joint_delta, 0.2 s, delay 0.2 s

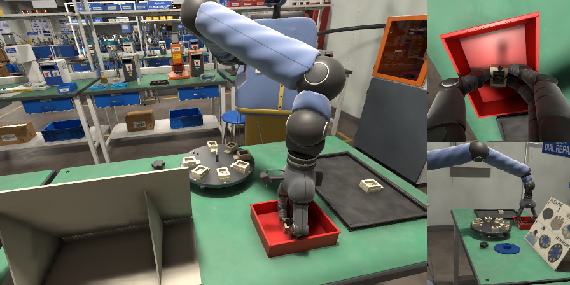R joints 108 1 -123 68 -66 28 -32, 910 86 26, 0 0 -100, -99 -17 0, 33, tips 0 -29 176, 15 27 178, -15 27 178. Torso joints 552. Camera 1352 16 473, -86 -24 -46, -25 97 -4

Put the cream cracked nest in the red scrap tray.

R500500500501500499500506t500498499i500505500m500502500
